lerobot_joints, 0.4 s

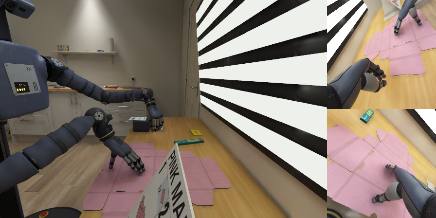R joints 28 16 -47 107 12 -94 49, 487 -56 14, -15 0 -99, 99 1 -15, 96, tips 17 14 127, 25 136 106, 4 144 110, -16 136 106, -35 120 90. L joints 46 38 -39 78 76 -72 -40, 604 226 70, 0 0 -100, -50 86 0, 3, tips 15 -38 125, 21 -56 125, 4 -56 125, -12 -56 122, -27 -59 109. Torso joints 655. Base. Camera 653 -605 376, 1 98 -22, 100 -1 2
{"right_j1.pos": 28.5, "right_j2.pos": 16.5, "right_j3.pos": -47.0, "right_j4.pos": 106.8, "right_j5.pos": 11.8, "right_j6.pos": -94.4, "right_j7.pos": 48.9, "right_grip.pos": 100, "right_thumb_x.pos": 16.9, "right_thumb_y.pos": 13.8, "right_thumb_z.pos": 127.1, "right_index_x.pos": 25.2, "right_index_y.pos": 135.6, "right_index_z.pos": 105.8, "right_middle_x.pos": 3.6, "right_middle_y.pos": 143.9, "right_middle_z.pos": 109.6, "right_ring_x.pos": -15.8, "right_ring_y.pos": 136.2, "right_ring_z.pos": 105.9, "right_little_x.pos": -35.4, "right_little_y.pos": 119.6, "right_little_z.pos": 90.0, "left_j1.pos": 46.2, "left_j2.pos": 38.3, "left_j3.pos": -38.8, "left_j4.pos": 78.4, "left_j5.pos": 76.3, "left_j6.pos": -71.6, "left_j7.pos": -40.2, "left_grip.pos": 4, "left_thumb_x.pos": 14.8, "left_thumb_y.pos": -37.9, "left_thumb_z.pos": 124.7, "left_index_x.pos": 21.0, "left_index_y.pos": -56.3, "left_index_z.pos": 125.4, "left_middle_x.pos": 4.3, "left_middle_y.pos": -56.4, "left_middle_z.pos": 124.9, "left_ring_x.pos": -12.3, "left_ring_y.pos": -56.4, "left_ring_z.pos": 121.6, "left_little_x.pos": -27.1, "left_little_y.pos": -58.6, "left_little_z.pos": 109.3, "t1.pos": 655.0, "forward.pos": 0.0, "left.pos": 0.0, "turn_left.pos": 0.0}

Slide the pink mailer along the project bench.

{"right_j1.pos": 25.1, "right_j2.pos": 17.6, "right_j3.pos": -47.9, "right_j4.pos": 112.0, "right_j5.pos": 10.8, "right_j6.pos": -97.2, "right_j7.pos": 50.6, "right_grip.pos": 100, "right_thumb_x.pos": 17.2, "right_thumb_y.pos": 14.2, "right_thumb_z.pos": 127.1, "right_index_x.pos": 25.5, "right_index_y.pos": 136.0, "right_index_z.pos": 105.7, "right_middle_x.pos": 5.7, "right_middle_y.pos": 135.9, "right_middle_z.pos": 118.0, "right_ring_x.pos": -15.8, "right_ring_y.pos": 136.4, "right_ring_z.pos": 105.8, "right_little_x.pos": -35.5, "right_little_y.pos": 119.7, "right_little_z.pos": 89.9, "left_j1.pos": 46.3, "left_j2.pos": 38.3, "left_j3.pos": -38.8, "left_j4.pos": 78.3, "left_j5.pos": 76.3, "left_j6.pos": -71.6, "left_j7.pos": -40.2, "left_grip.pos": 4, "left_thumb_x.pos": 15.2, "left_thumb_y.pos": -37.5, "left_thumb_z.pos": 124.6, "left_index_x.pos": 21.1, "left_index_y.pos": -56.4, "left_index_z.pos": 125.2, "left_middle_x.pos": 4.3, "left_middle_y.pos": -55.8, "left_middle_z.pos": 125.0, "left_ring_x.pos": -12.3, "left_ring_y.pos": -56.4, "left_ring_z.pos": 121.6, "left_little_x.pos": -27.0, "left_little_y.pos": -58.6, "left_little_z.pos": 109.3, "t1.pos": 654.9, "forward.pos": -0.1, "left.pos": 0.0, "turn_left.pos": 0.0}
